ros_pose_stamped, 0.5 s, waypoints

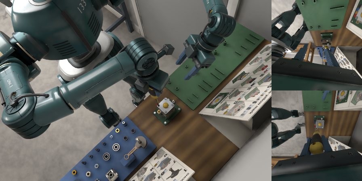R 422 49 236, 0 0 -100, 97 23 0, 33. L 416 197 160, -22 -54 -81, 93 -38 0, 60. Base. Camera 692 -94 888, -42 14 -89, 66 72 -20
right_pose: {position: {x: 0.4220, y: 0.0491, z: 0.2362}, orientation: {x: 0.621, y: 0.784, z: -0.001, w: 0.001}}
right_gripper: {position: 0.0328}
left_pose: {position: {x: 0.4161, y: 0.1974, z: 0.1601}, orientation: {x: 0.790, y: 0.530, z: -0.255, w: 0.172}}
left_gripper: {position: 0.0598}
base: {forward: 0.0000, left: 0.0000, turn_left: 0.000}

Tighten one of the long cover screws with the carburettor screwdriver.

right_pose: {position: {x: 0.4221, y: 0.0493, z: 0.2392}, orientation: {x: 0.653, y: 0.757, z: 0.002, w: 0.001}}
right_gripper: {position: 0.0000}
left_pose: {position: {x: 0.4164, y: 0.1973, z: 0.1600}, orientation: {x: 0.790, y: 0.530, z: -0.256, w: 0.172}}
base: {forward: -0.0001, left: 0.0001, turn_left: 0.000}
